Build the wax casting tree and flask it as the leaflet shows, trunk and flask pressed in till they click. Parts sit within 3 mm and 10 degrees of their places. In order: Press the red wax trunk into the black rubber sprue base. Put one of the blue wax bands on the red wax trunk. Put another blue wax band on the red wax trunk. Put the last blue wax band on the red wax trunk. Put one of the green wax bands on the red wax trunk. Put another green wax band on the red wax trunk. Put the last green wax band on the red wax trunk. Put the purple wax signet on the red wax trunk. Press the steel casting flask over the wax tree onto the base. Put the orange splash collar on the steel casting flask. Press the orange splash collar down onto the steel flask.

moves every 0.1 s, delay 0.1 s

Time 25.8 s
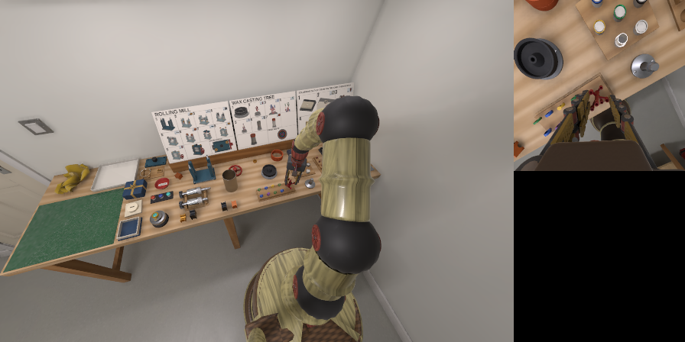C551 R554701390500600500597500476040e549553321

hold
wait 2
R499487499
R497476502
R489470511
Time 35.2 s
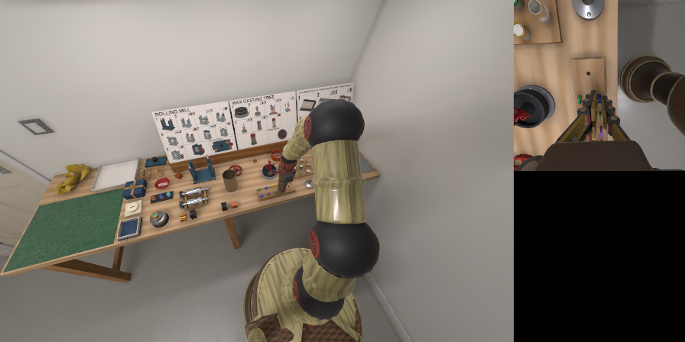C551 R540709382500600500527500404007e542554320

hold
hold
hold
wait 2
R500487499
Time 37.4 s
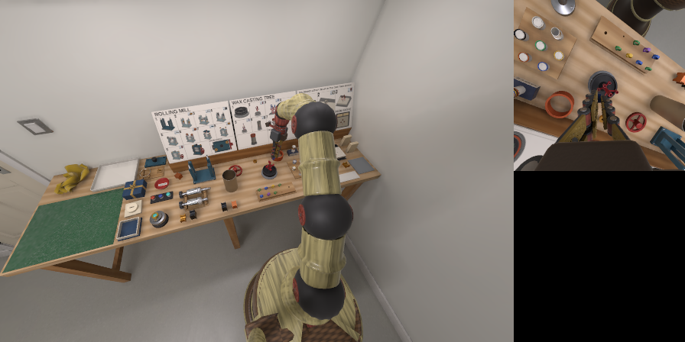C551 R529687427490599488432485428006e541568341

hold
hold
hold
R501504497
R501509496
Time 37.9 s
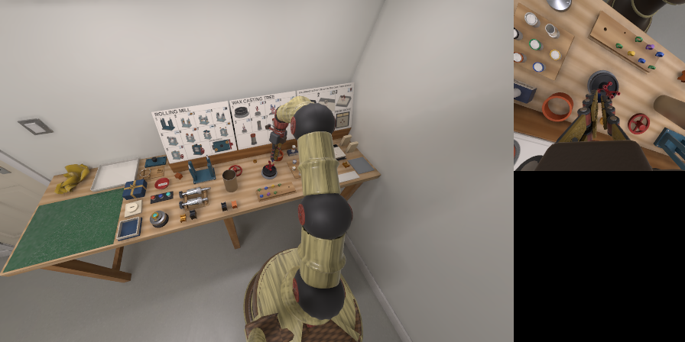C551 R529690427490599489432485428006e541569342

R501511496
R500509498
R499507498
R498505497
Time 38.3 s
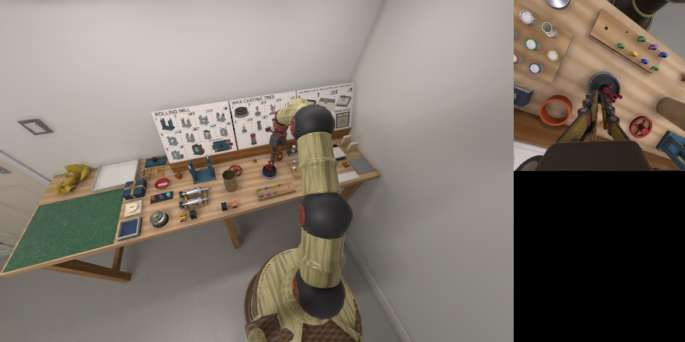C551 R529694426490599489432485428006e541571343

R499503498
R499503498
R499502498
hold
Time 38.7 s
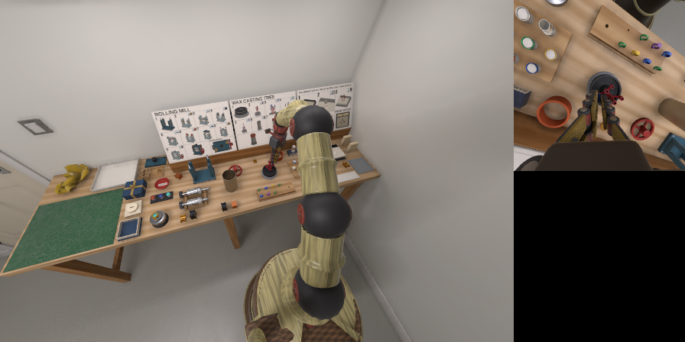C551 R529697426490599489432485428006e540571343

hold
R499499498500500500515
R499499498500500500505
hold
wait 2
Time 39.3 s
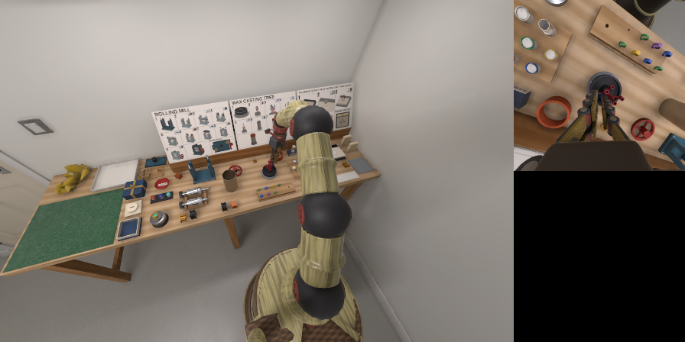C551 R529697426490599489432486428006e540571343

hold
hold
hold
hold
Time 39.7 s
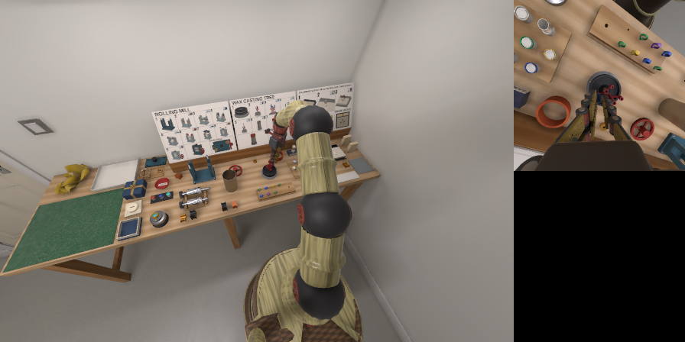C551 R529697426490599489432485428011e540572343

hold
R501490499
R503477501
R503465500500498500511
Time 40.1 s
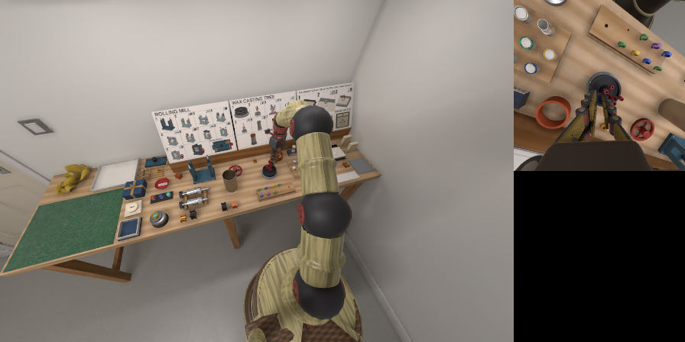C551 R529696425490599489432485428011e540571343

R502461496501494500500
R498468484502486500500
R492481469503476499500
R487496456504470498500
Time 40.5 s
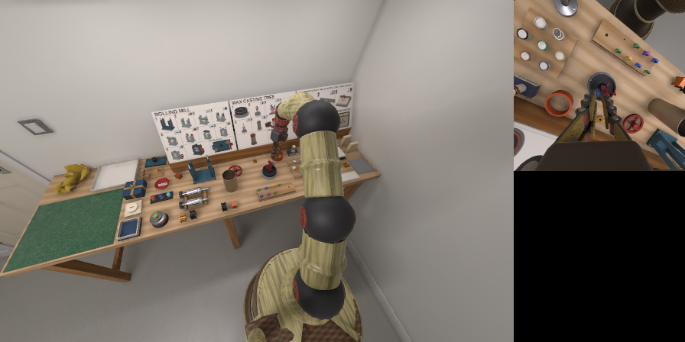C551 R529683424491599490439487422013e540564337

R485508450504468498500
R484517448504467499500
R485522449504467499500
R486525453504468499500
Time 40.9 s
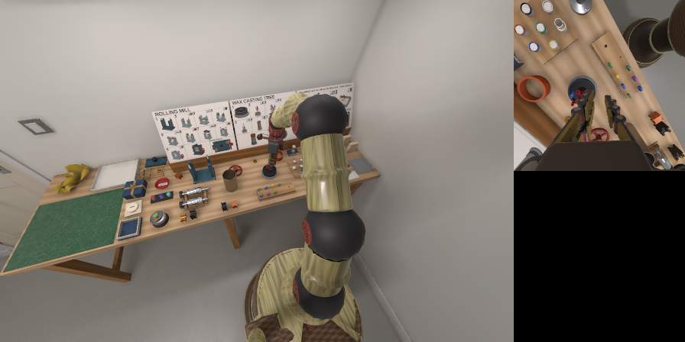C551 R524685406497600494478493403022e537554325

R488526459504469499500
R491527469503475499500
R494525481502484500500
R498518491501493500500
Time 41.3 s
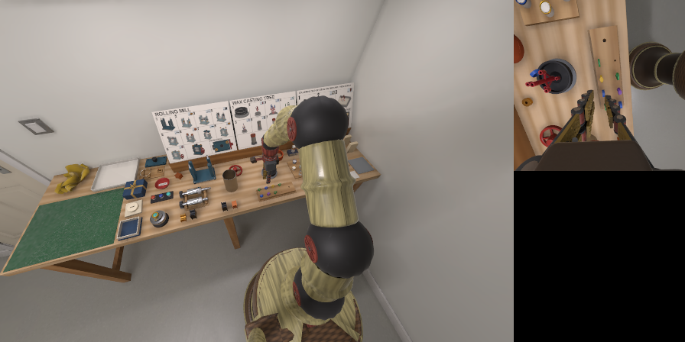C551 R518696389501600499521499402022e533552318

R500508497
hold
hold
hold
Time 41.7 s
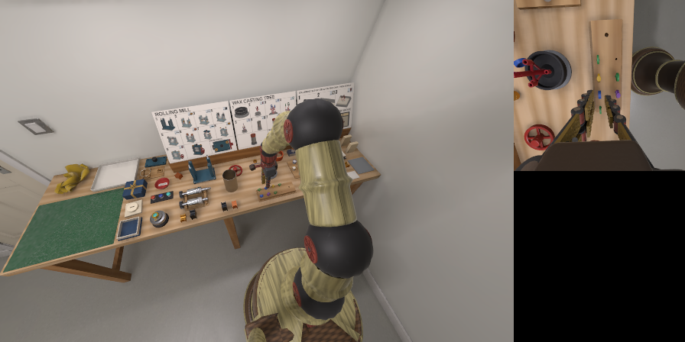C551 R518702387501600500527500404022e532553318

hold
hold
hold
hold
R501507499
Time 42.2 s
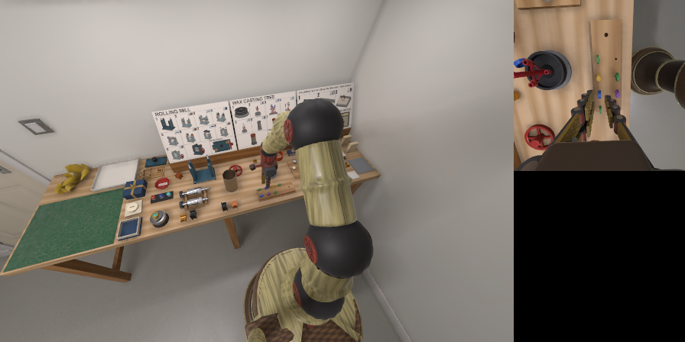C551 R518702387501600500527500404022e532553319

R501514498
R502517498
R501512500
R501507500
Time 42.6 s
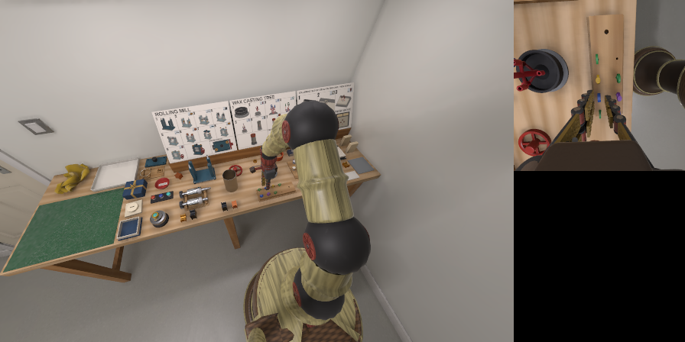C551 R518707387501600500527500404022e532556321

hold
hold
R501498498500499500478
hold
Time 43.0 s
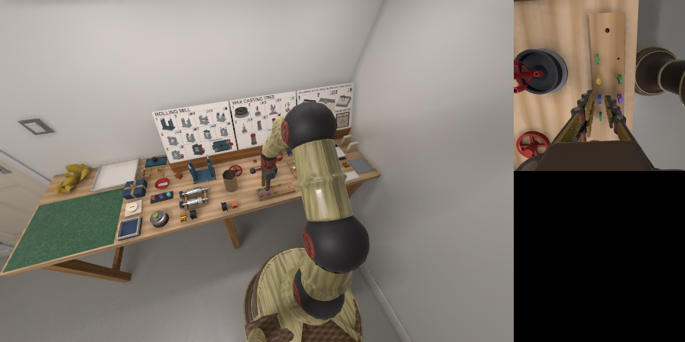C551 R518709387501600500527500404022e531557322

hold
hold
hold
hold
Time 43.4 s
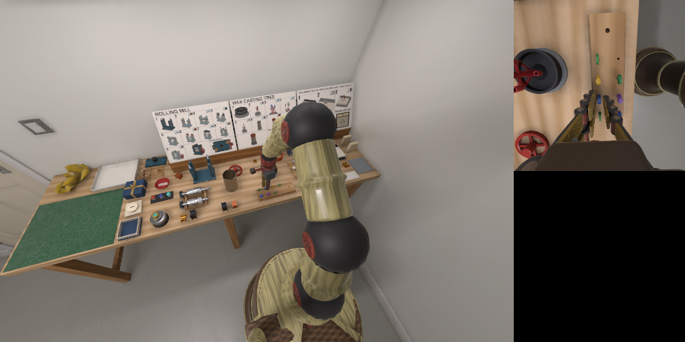C551 R518709387501600500527500404010e531557322

hold
hold
hold
hold
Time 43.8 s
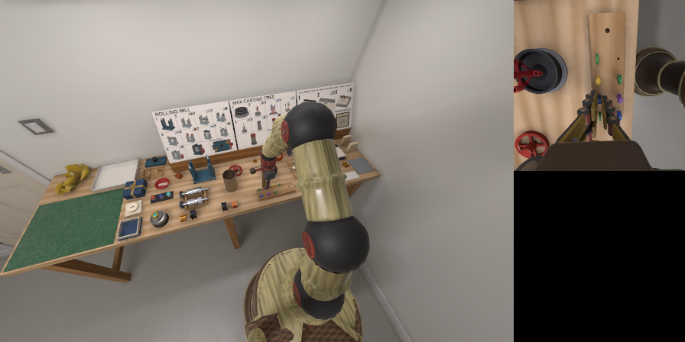C551 R518709387501600500527500404007e531557322

hold
hold
R500486500
R500473503500498500500
R499463513499491499500
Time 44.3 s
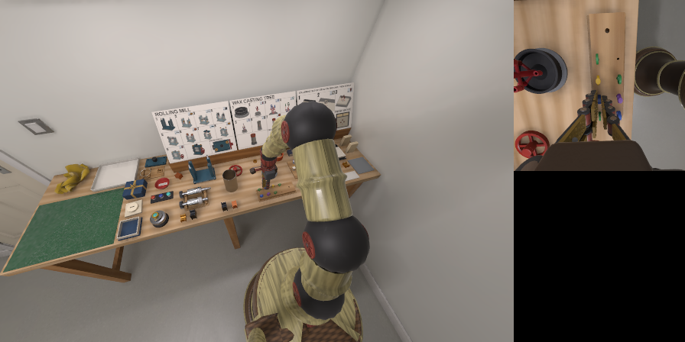C551 R518707386501600500527500404006e531556321

R498463523498482498500
R496465534497474497500
R496468539496470497500
R497470541496468497500
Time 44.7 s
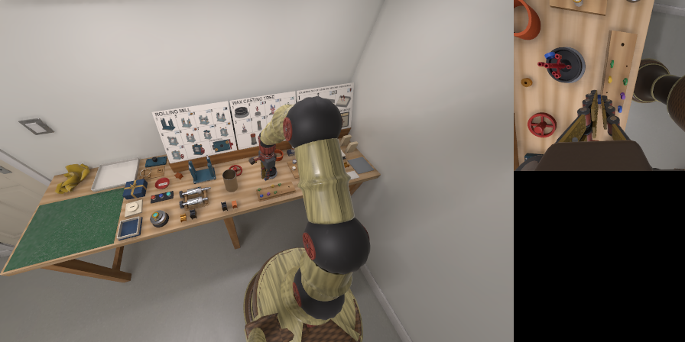C551 R517693396503600499548497412006e531553321

R498473542497467496500
R498478541498467496500
R499487538498468497500
R501502530497470497500
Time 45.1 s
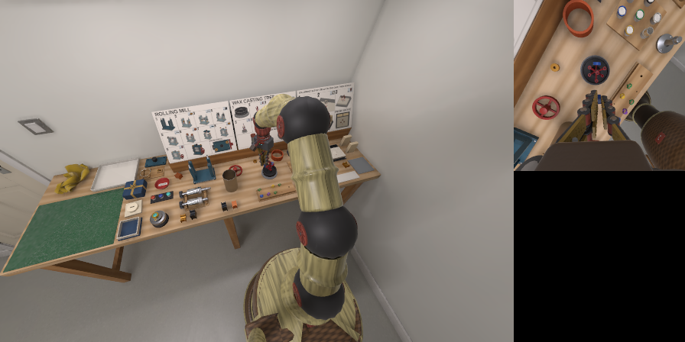C551 R516683410509600496578491439006e529557328

R504515522498475497500
R505522511499484498500
R504519504
R503511500501498500500
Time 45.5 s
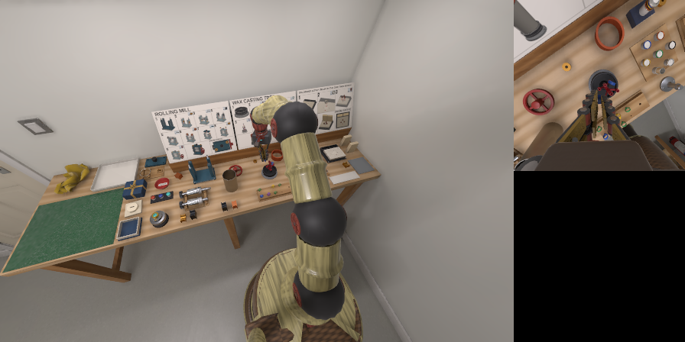C551 R516687422515599496596485475006e527565336

hold
hold
hold
R502504499
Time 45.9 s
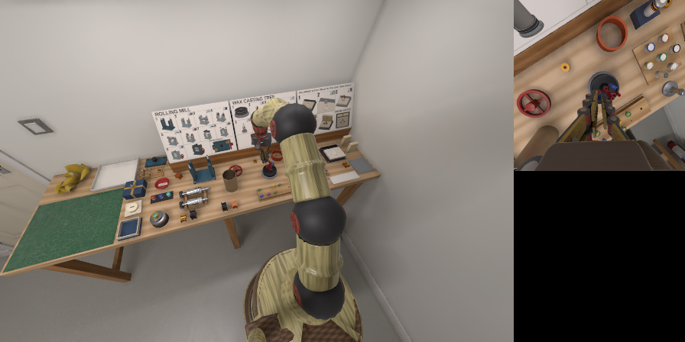C551 R517690422515599497596485477006e527566337

R503509499
R504511499
R503509499
R502506499
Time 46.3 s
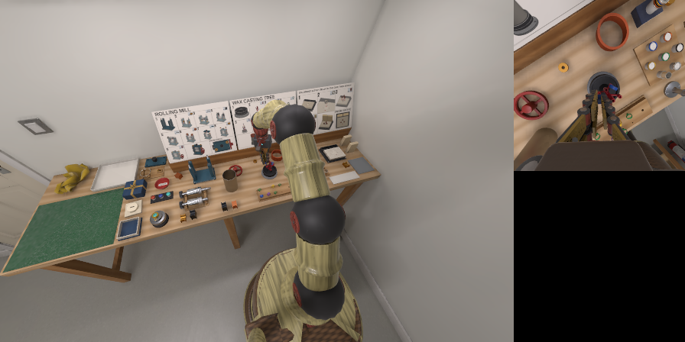C551 R518693422515599497596485477006e527568338

R501504498
R501502499
R502502499
hold
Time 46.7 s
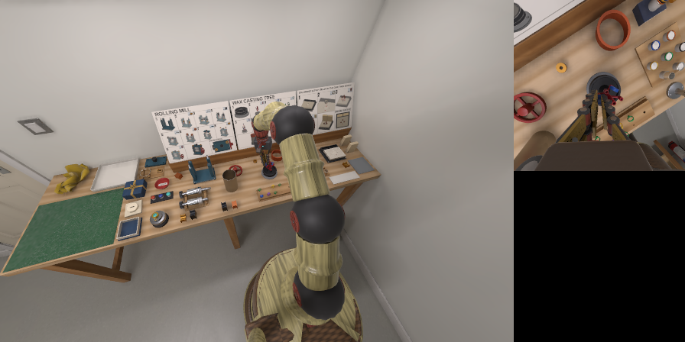C551 R518696422515599497596485477006e527569339

hold
hold
R501498499500500500515
R501498499500500500505
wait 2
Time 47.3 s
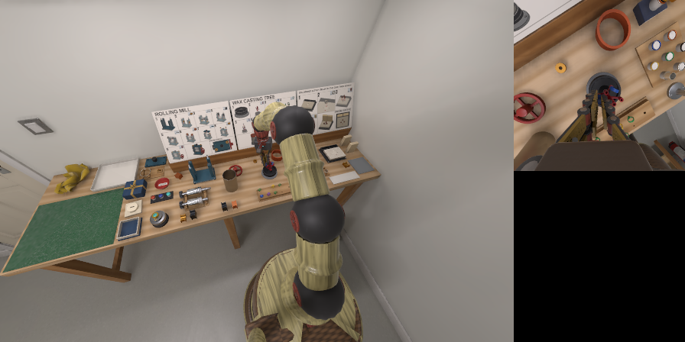C551 R518697422515599497596485477006e527569339

hold
R500499499
hold
hold
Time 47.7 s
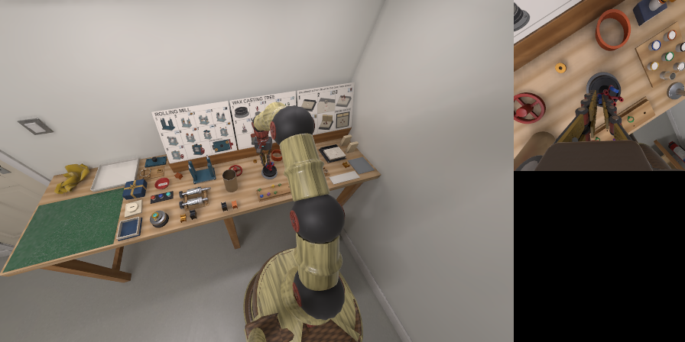C551 R518697422515599497596485477011e527569339

hold
R501498499
R501496499
R499486500
R498475500500500500511
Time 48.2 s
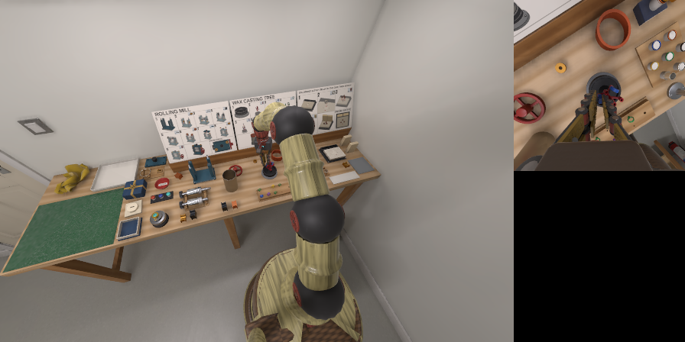C551 R518697422515599497596485477011e527569339

R496470498
R496474493500498500500
R496482486499492501500
R497488481499486501500
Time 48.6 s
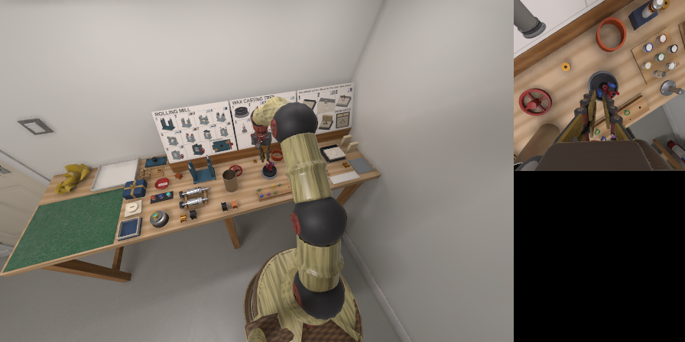C551 R517687422515599497596485478017e527564335

R498494477499480501500
R498497476498474501500
R498500475498470502500
R498503475498468502500
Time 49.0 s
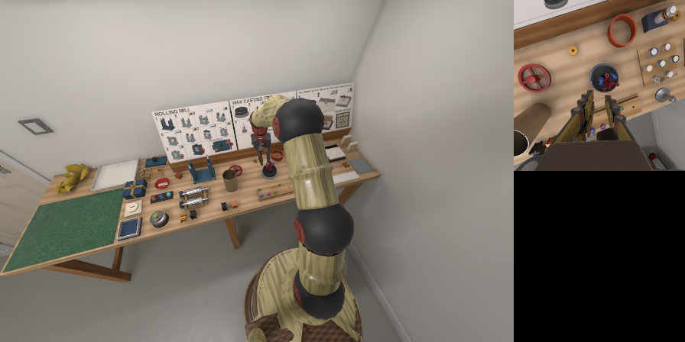C551 R515684413514599500599486504022e527558328

R499504475498468502500
R499503476497468502500
R499504476497468502500
R498505476498468502500
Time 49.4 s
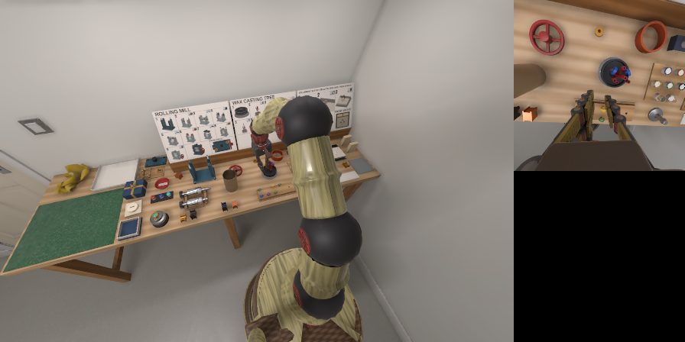C551 R514686404511599502587490548022e528553321

R498506476498468502500
R498506475498467502500
R499506476497467502500
R499506476497468502500
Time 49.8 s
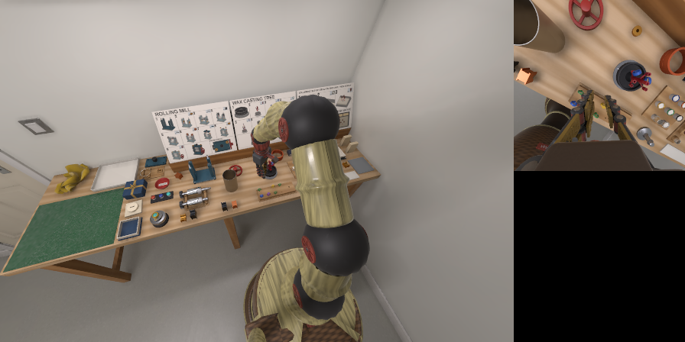C551 R513689396507600503561493579022e529550316

R499507477497468502500
R498507478498468502500
R499507478498468502500
R498508477498470502500
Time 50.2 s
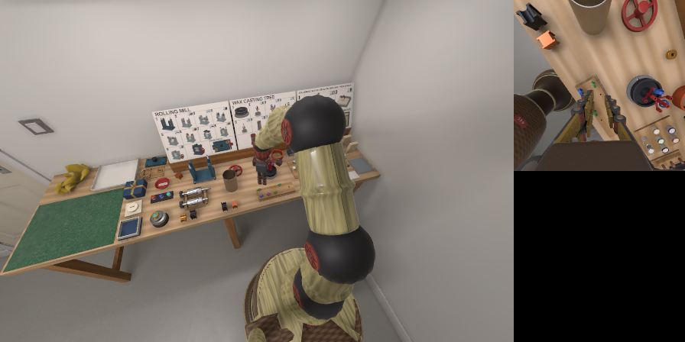C551 R512692385503600502514497599022e530548312

R499510477498475502500
R498513478499481502500
R500514483499489501500
R501514487499494501500
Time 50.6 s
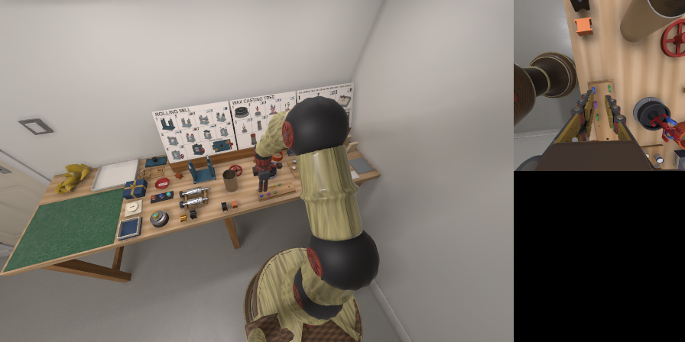C551 R511697377500600501478499598022e530548310

R501509493
hold
hold
hold
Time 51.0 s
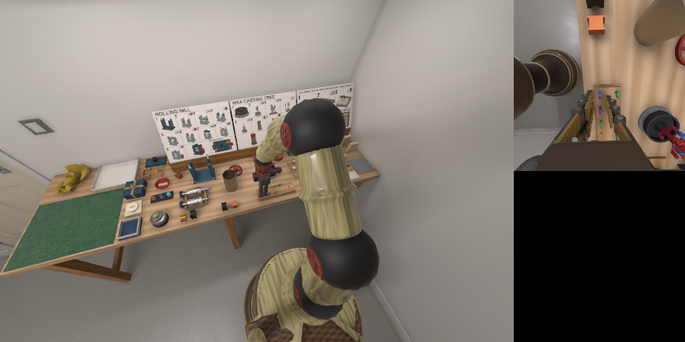C551 R511701373499600500473500596022e529549311

R502507499
R502515500
R501518500
R500513501
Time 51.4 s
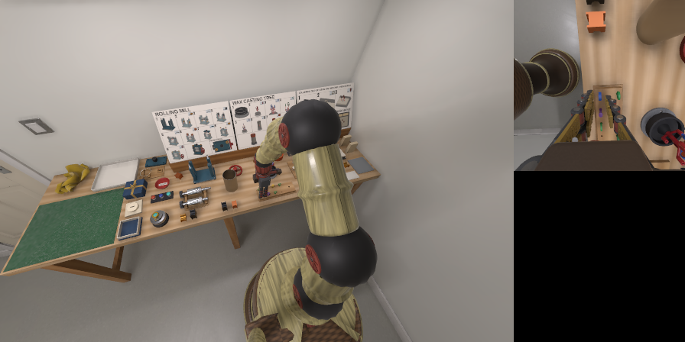C551 R511705374499600500473500596022e529551314

R501506499
R501500499501500500500
hold
R501499499500500500477
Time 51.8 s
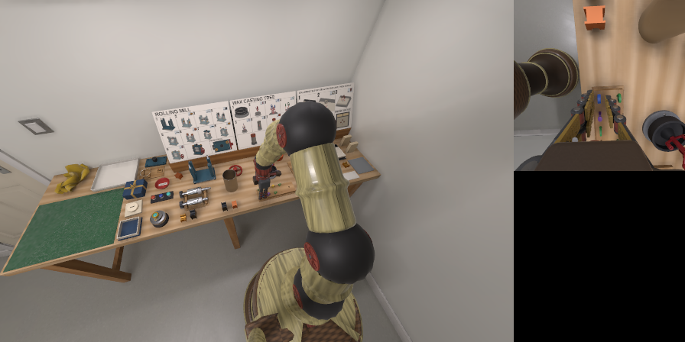C551 R511708373499600500473500596022e528553316

R501499500500500500500
hold
hold
hold
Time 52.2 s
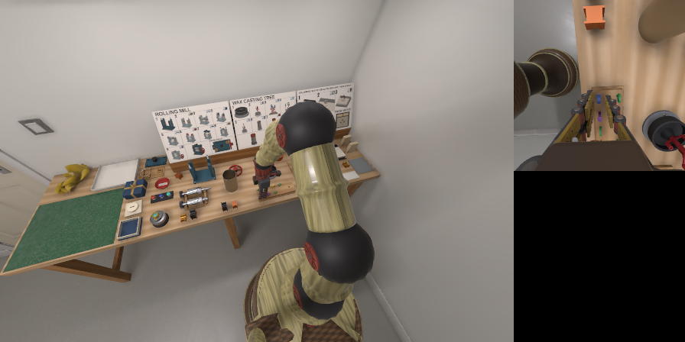C551 R511708374499600500473500596020e528553316

R501499499
hold
hold
hold
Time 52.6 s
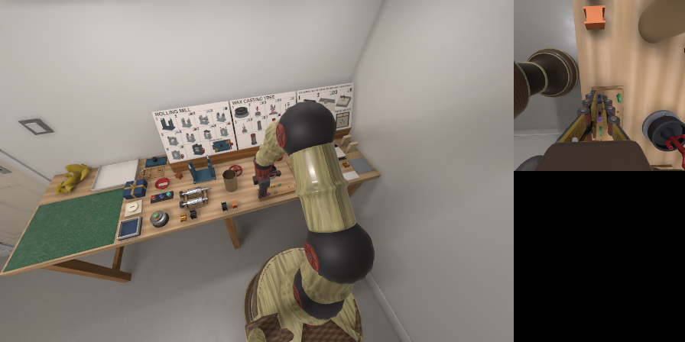C551 R511708374499600500473500596007e528553316

hold
hold
hold
R502487500
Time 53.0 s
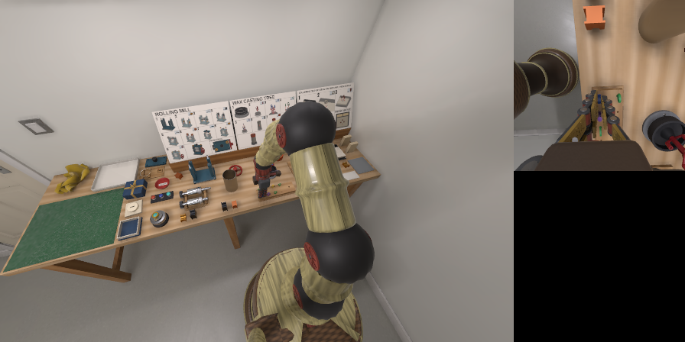C551 R511708374499600500473500596006e528553316

R504474503
R508463515502500500500
R514462525502500500500
R517462536503500501500
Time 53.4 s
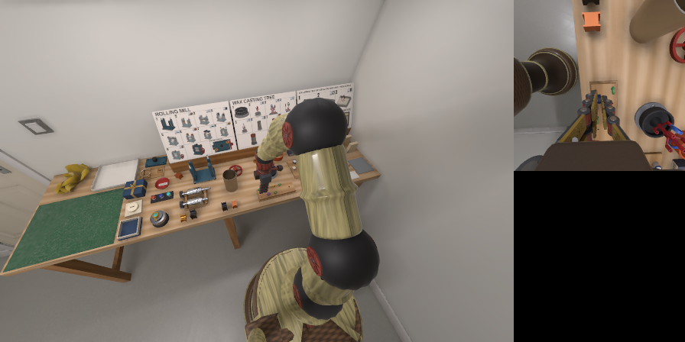C551 R513698378499600502473498596006e530549312

R518465541504500501500
R519468544505500501500
R521470544505500501500
R521477543505500501500
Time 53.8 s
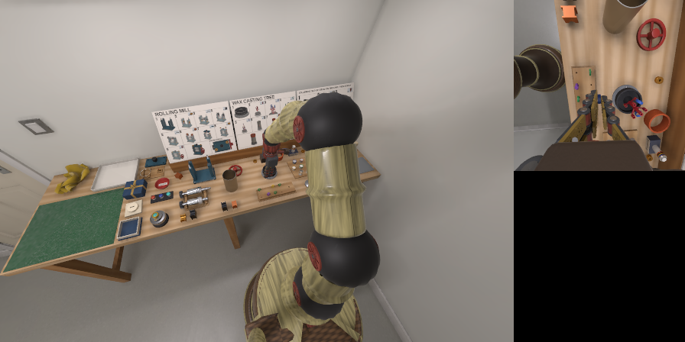C551 R520685394497600507473493596006e535546311

R518487541505500501500
R513504535505500501500
R508517526504500501500
R504524515
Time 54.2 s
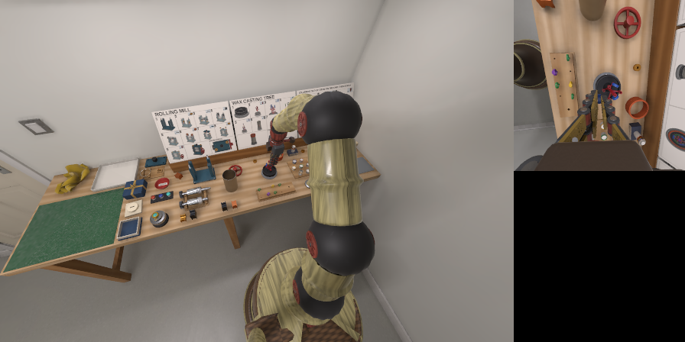C551 R526681409496599512473488595006e538549317

R501520507
R500512501
hold
hold
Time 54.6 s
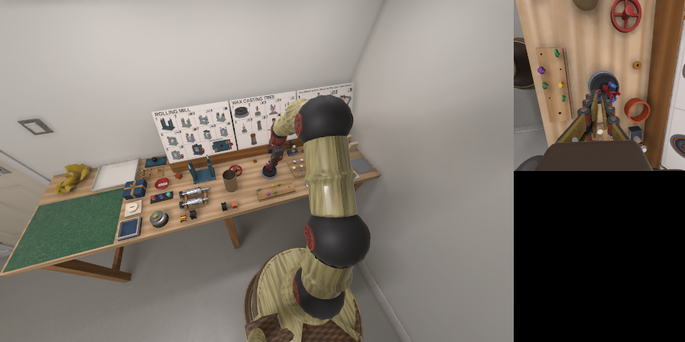C551 R527690413495599514473486595006e538554323

R500498499
hold
hold
R500499499
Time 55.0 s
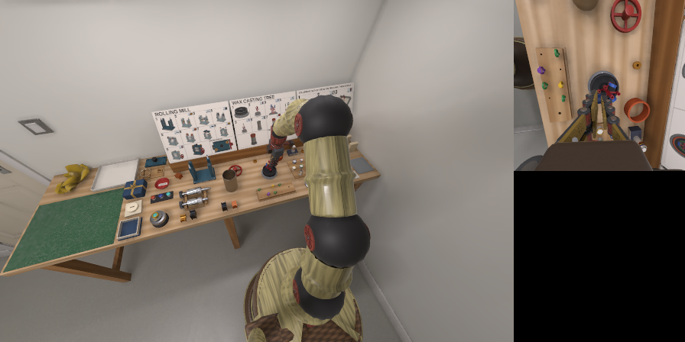C551 R527690414495599514473486595006e538554323

R500499499
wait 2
R499504499
R499509499
R499512500
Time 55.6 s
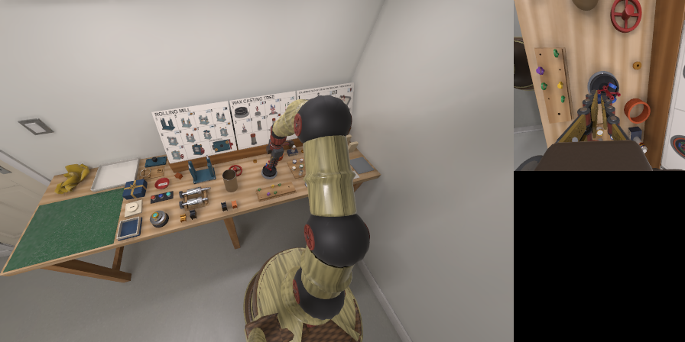C551 R527691414495599514473486595006e538554324

R499509501501500500500
R500507500
R500506499
R500504499
